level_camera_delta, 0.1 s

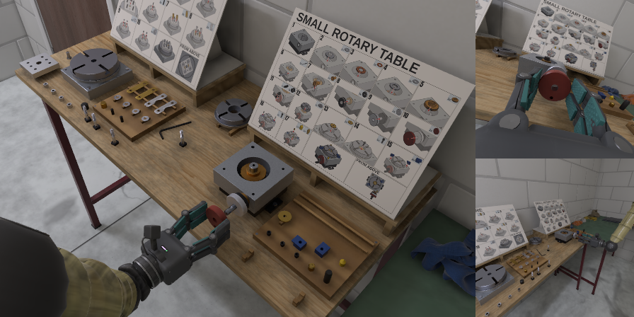R -53 728 529, 71 3 71, 71 -2 -71, 56. Base. Camera 1650, 0 71 70, 100 0 0

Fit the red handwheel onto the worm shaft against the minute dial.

R511502505502500498488 B500500500
